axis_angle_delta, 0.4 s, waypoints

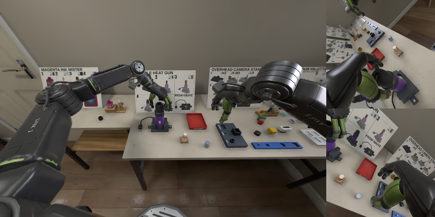R 467 -124 250, 1 0 -100, 98 21 1, 56, tips 15 11 124, 23 82 125, 6 82 125, -10 40 66, -22 39 60. L 540 143 171, 0 0 -100, -3 100 0, 62, tips 15 -8 124, 24 -85 125, 6 -85 125, -10 -40 66, -22 -39 60. Base. Camera 105 20 553, 73 18 -66, 23 -97 0

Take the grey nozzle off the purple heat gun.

right position: 0.0 0.0 0.0; rotation: -0.03 0.56 -0.83 0.6; gripper: 5.6; thumb: 0.0 0.0 0.0; index: 0.0 0.0 0.0; middle: 0.0 0.0 0.0; ring: 0.0 0.0 0.0; little: 0.1 0.0 0.0
left position: 0.0 -0.1 0.0; rotation: 0.20 0.09 0.97 2.1; gripper: 3.6; thumb: 0.0 -1.3 0.0; index: -0.1 1.4 0.0; middle: 0.0 1.3 0.0; ring: 0.0 0.0 0.0; little: 0.0 -0.1 -0.1
base: -0.1 0.0 0.0
